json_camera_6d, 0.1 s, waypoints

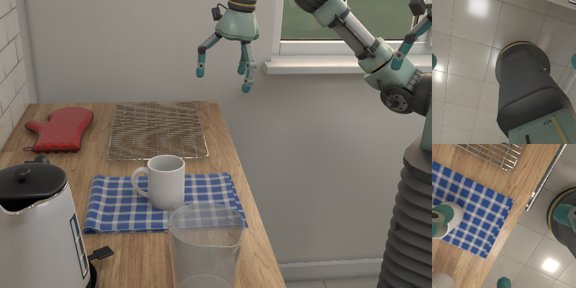R 30 -153 1112, -15 88 45, 99 12 10, 112, tips 0 -65 146, 55 32 146, -55 32 146. L 392 -123 850, -3 90 42, -79 -28 54, 142, tips 0 82 147, 71 -41 147, -71 -41 147. Camera 1494, 3 -91 -42
{"right": {"position": [0.030, -0.153, 1.112], "rotation": [-0.039, -0.465, 0.885, 0.988, 0.115, 0.105], "gripper": 0.112, "thumb": [0.000, -0.065, 0.146], "index": [0.055, 0.032, 0.146], "middle": [-0.055, 0.032, 0.146]}, "left": {"position": [0.392, -0.123, 0.850], "rotation": [-0.611, 0.321, -0.724, -0.791, -0.279, 0.544], "gripper": 0.142, "thumb": [0.000, 0.082, 0.147], "index": [0.071, -0.041, 0.147], "middle": [-0.071, -0.041, 0.147]}}

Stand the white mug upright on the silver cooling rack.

{"right": {"position": [0.012, -0.138, 1.101], "rotation": [-0.154, -0.474, 0.867, 0.972, 0.084, 0.219], "gripper": 0.112, "thumb": [0.000, -0.065, 0.146], "index": [0.056, 0.032, 0.146], "middle": [-0.056, 0.032, 0.146]}, "left": {"position": [0.392, -0.123, 0.850], "rotation": [-0.611, 0.320, -0.724, -0.791, -0.281, 0.544], "gripper": 0.142, "thumb": [0.000, 0.082, 0.147], "index": [0.071, -0.041, 0.147], "middle": [-0.071, -0.041, 0.147]}}
